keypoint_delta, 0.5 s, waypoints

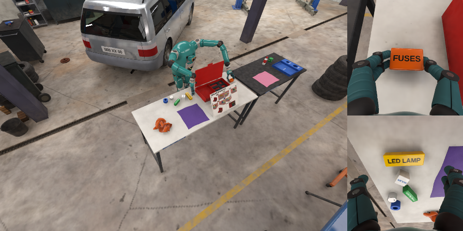R 193 1379 1476, -12 99 -7, 47 0 -88, 126, tips 0 -87 138, 12 86 140, -12 86 140. L 840 1461 1796, 31 74 -59, -88 0 -47, 61, tips 0 42 146, 12 -35 147, -12 -35 147. Base. Camera 1495, -1 79 61, 100 1 0

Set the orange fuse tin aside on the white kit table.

R500505500 L501507499513500506487499492t500484498i500512498m500512498
